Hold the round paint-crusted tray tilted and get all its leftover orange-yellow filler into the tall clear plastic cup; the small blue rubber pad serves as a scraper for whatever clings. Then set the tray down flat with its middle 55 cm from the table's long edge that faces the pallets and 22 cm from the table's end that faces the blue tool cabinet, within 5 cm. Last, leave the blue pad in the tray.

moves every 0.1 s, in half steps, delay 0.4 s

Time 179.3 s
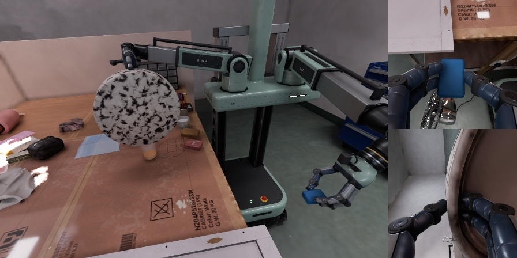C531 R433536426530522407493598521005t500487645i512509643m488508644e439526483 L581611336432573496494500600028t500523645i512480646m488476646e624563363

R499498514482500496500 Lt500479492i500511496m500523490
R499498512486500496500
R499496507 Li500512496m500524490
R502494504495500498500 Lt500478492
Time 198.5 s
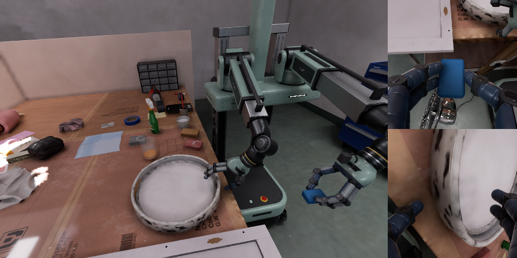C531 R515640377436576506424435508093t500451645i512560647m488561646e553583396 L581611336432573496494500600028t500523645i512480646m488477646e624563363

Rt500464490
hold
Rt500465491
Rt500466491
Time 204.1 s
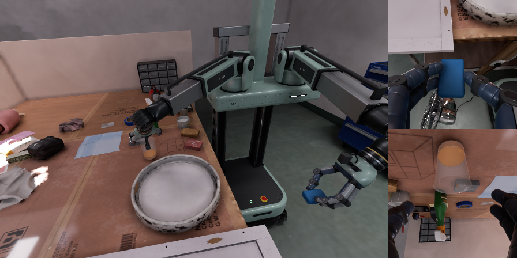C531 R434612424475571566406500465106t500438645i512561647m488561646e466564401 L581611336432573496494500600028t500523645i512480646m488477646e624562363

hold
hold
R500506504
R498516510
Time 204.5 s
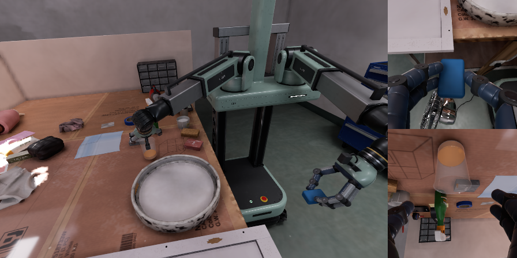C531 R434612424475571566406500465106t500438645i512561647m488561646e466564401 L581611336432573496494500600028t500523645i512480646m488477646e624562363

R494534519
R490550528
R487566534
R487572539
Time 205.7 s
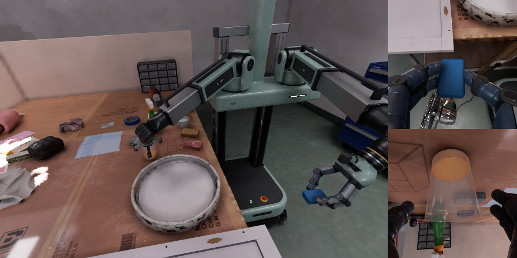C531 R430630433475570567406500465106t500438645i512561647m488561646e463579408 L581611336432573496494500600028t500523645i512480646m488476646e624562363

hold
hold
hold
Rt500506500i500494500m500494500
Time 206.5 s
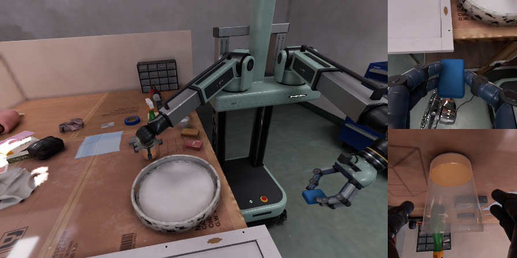C531 R429634435475571566406500465106t500438645i512560647m488561646e463582410 L581611336432573496494500600028t500523645i512480646m488476646e624562363

Rt500504500i500488500m500488500
Rt500506500i500495500m500495500
Rt500508500i500495500m500495500
Rt500499500i500499500m500498500
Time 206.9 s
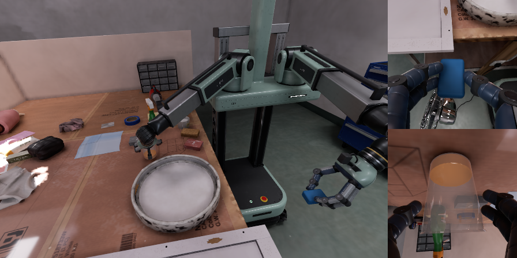C531 R429634435475571566406500465080t500449645i512547647m488546646e463582410 L581611336432573496494500600028t500523645i512480646m488476646e624562363

Rt500502500i500496499m500494499
Rt500506500i500493499m500491499
Rt500508500
Rt500511499i500492499m500490499
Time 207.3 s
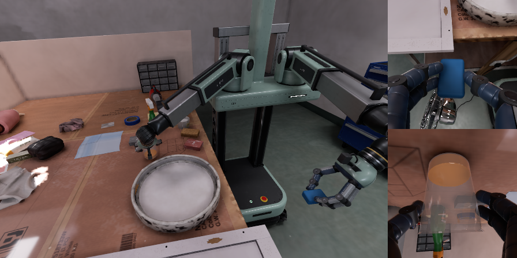C531 R429634435475571566406500465069t500453646i512539647m488540647e462582410 L581611336432573496494500600028t500523645i512480646m488476646e624562363

hold
Rt500511499i500492499
hold
Rt500510500
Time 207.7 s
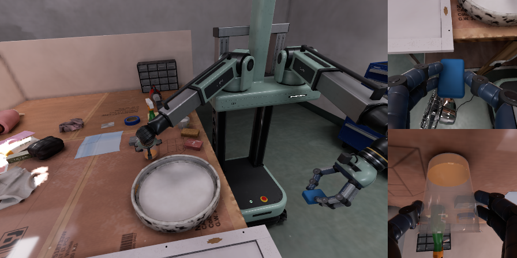C531 R429634435475571566406500465067t500453646i512537646m488538646e462582410 L581611336432573496494500600028t500523645i512480646m488476646e624562363

hold
hold
R503494501
R503488501
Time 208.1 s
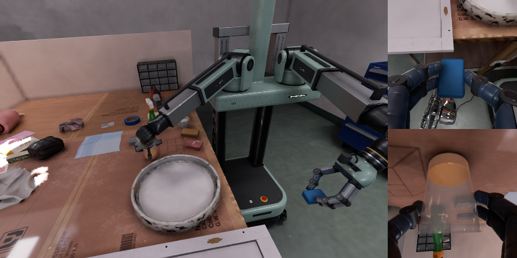C531 R429634435475571566406500465066t500454645i512536646m488537646e463582410 L581611336432573496494500600028t500523645i512480646m488476646e624562363

R505480504
R508472511
R519470526
R530472543
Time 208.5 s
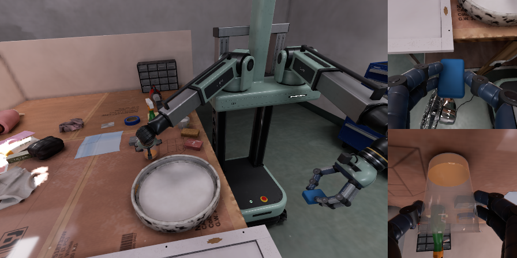C531 R430633435475571566406500465066t500454645i512536646m488537646e463582410 L581611336432573496494500600028t500523645i512480646m488476646e624562363

R542480561
R551488575
R556496579
R555502577
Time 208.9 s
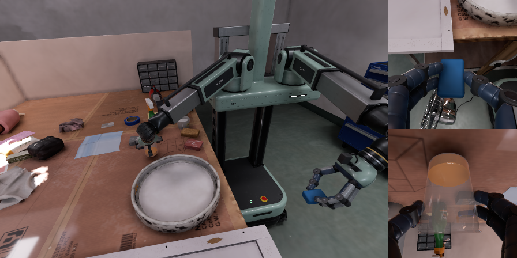C531 R431630437475571566406500465066t500454645i512536646m488537646e464579411 L581611336432573496494500600028t500523645i512480646m488476646e624562363

R546510564
R535516549
R521522532
R512522518
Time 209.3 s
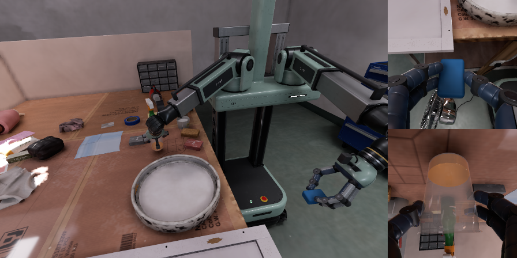C531 R438628448475571566406500465066t500454645i512536646m488537646e471577421 L581611336432573496494500600028t500523645i512480646m488476646e624562363

R506518508
R504512503
R503506501
hold
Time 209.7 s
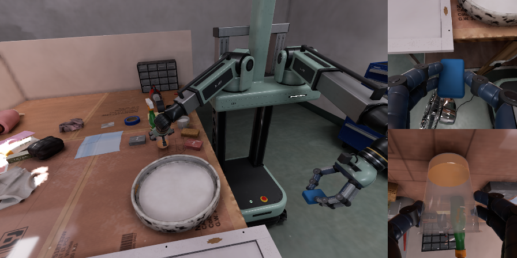C531 R443631455475571566406500465066t500454645i512536646m488537646e477578429 L581611336432573496494500600028t500523645i512480646m488476646e624562363

hold
hold
R500498500t500509500i500494500m500492500 L491500505501498502500
Rt500504500i500497500m500497500 L478500510
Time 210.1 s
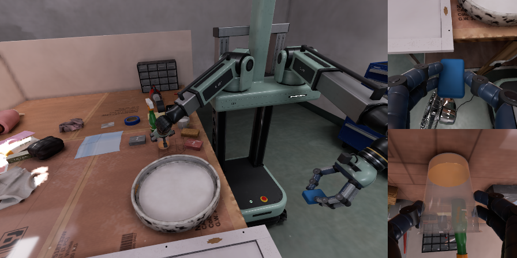C531 R444634456475571566406500465066t500454645i512536646m488537646e477581430 L581611336432573496494500600028t500523645i512480646m488476646e624562363

Rt500499500i500501500m500501500 L456502519501496502500
Rt500497500i500503500m500503500 L435502528502494499500
Rt500495500i500505500m500505500 L410504539502492499500
Rt500485500i500520500m500518500 L389504551503490501500
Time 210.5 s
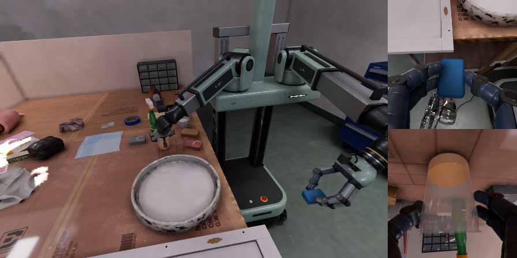C531 R444634456475571566406500465066t500454645i512536646m488537646e477581429 L580611336432573496494500600028t500523645i512480646m488476646e624562363

Rt500484500i500523500m500522500 L372506557503490501500
Rt500489500i500518500m500518500 L363506562503490501500
R502494499t500497499m500509499 L360508564503490501500
R503492496 L358508565503490501500
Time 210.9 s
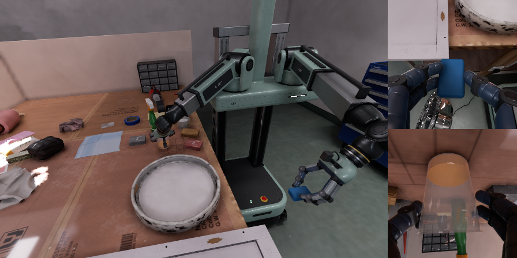C531 R444634456475571566406500465074t500450646i512540647m488541647e477581429 L570612341432573494491499600028t500523645i512480646m488476646e616563367

R505484493t500501500 L358508565501490502500
R507476487 L358506565500490500500
R508460482 L358506565
R511448474 L358506565498494501500
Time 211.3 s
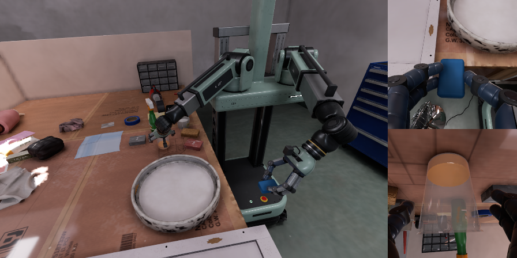C531 R444633456475571566406500465106t500437645i512560647m488561647e477581429 L549613350433573492485497599028t500523645i512480646m488476646e599564377

R513432466 L357506563498494501500
R516422462 L360508564496494502500
R516420462 L365512561
R517426464 L373520559496498500500
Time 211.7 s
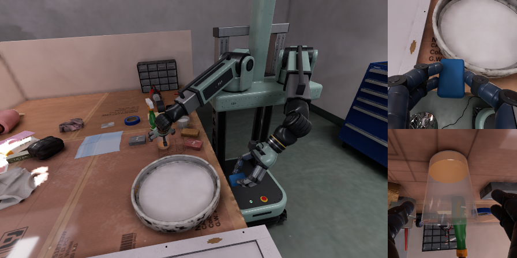C531 R445630454475571566406500465106t500438646i512560647m488561646e478578428 L527614359433574489481497598028t500523645i512480646m488476646e581565387

R513440470 L385532552
R511456478 L397544549
R507472487 L412558543
L424566536
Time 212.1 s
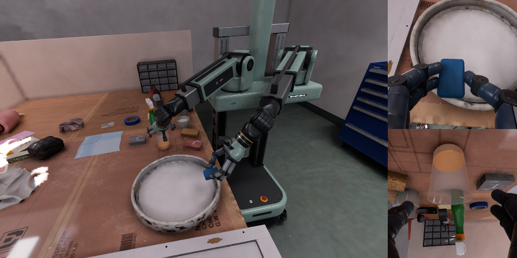C531 R447619448475571566406500465106t500438646i512560647m488561646e480570424 L505616369433573486478498598028t500523645i512480646m488476646e562566396

L437570531
L448568526
L459562520
R502498499 L467556515
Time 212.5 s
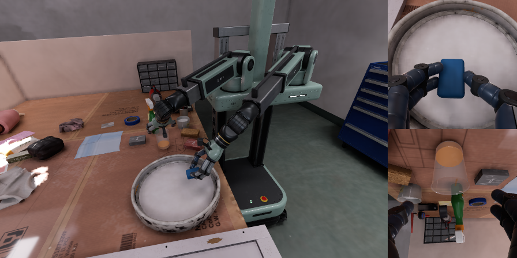C531 R448612445475571566406500465106t500438646i512560647m488561646e481564421 L489623376434573485478500598028t500523645i512480646m488476646e547572403

L477544508
L485532506
L492520502
L496512502
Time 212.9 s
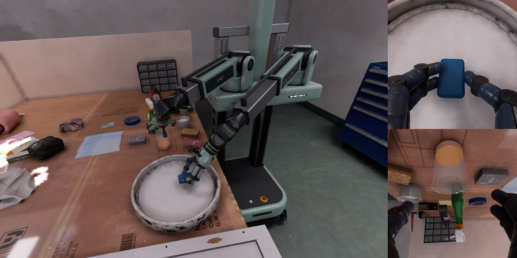C531 R448612445475571566406500465106t500438646i512560647m488561646e481563421 L481634380434573485478500598028t500523645i512480646m488476646e539581406

L500506500
hold
hold
L502500499t500489497i500507498m500512497
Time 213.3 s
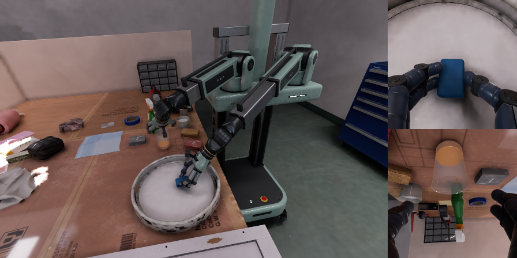C531 R448612445475571566406500465106t500438646i512560647m488561646e481563421 L478639381434573485478500598028t500523645i512480646m488476646e536586406

Lt500499500i500500501m500501500
Lt500502500i500498500m500498500
Lt500504500i500495500m500496500
Lt500510500i500487500m500490500
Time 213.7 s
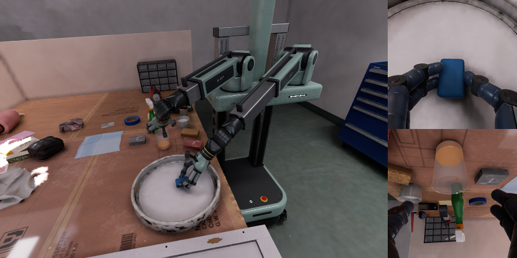C531 R448612445475571566406500465106t500438646i512560647m488561646e481563421 L478640381433573485478500598028t500523645i512480646m488476646e536587407

Lt500523500i500471500m500477500
Lt500522500i500468499
Li500480500m500486500
Li500494500
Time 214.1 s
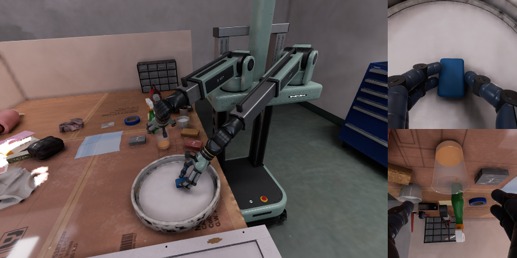C531 R448612445475571566406500465106t500438646i512560647m488561646e481563421 L478640381434573485478500598034t500526645i512478646m488473647e536587407

Li500502501
Li500503500
hold
hold
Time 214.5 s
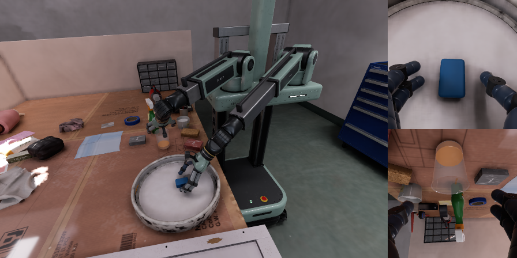C531 R448612445475571566406500465106t500438646i512560647m488561646e481563421 L478640381434573485478500598081t500548646i512448646m488452647e535587406

hold
L503496501
L503492501
L507480501
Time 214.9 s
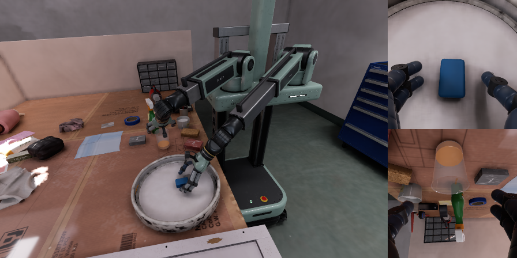C531 R448612445475571566406500465106t500438646i512560647m488561646e481563421 L478640381434573485478500598080t500549645i512451647m488452647e535587406

L510462502
L517440502
L522414504
L528392505
